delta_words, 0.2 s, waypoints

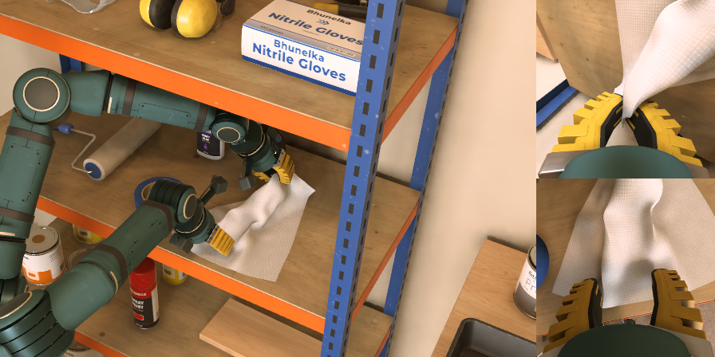R -74 1022 1072, 29 85 44, 84 0 -55, 55. L 64 964 1203, 52 83 21, -80 40 45, 4. Camera 2006, 3 63 78, 100 -4 0

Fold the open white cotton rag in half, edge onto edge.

R right 16 down 6 near 8 ccw 2 close 17 L right 0 open 1
